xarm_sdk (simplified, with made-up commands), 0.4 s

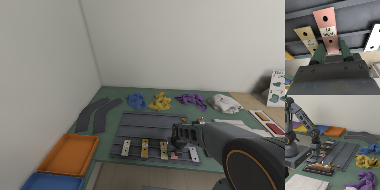R 327 34 32, 0 0 -100, 4 -100 0, 44. Base. Camera 27 176 628, 80 9 -60, 11 -99 0
arm.set_servo_cartesian([327.2, 34.4, 31.8, 179.9, -0.1, 2.4])
arm.set_gripper_position(400)
base.move(0.0, 0.0, 0.0)

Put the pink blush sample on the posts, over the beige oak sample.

arm.set_servo_cartesian([327.0, 35.6, 25.2, 180.0, -0.1, 2.3])
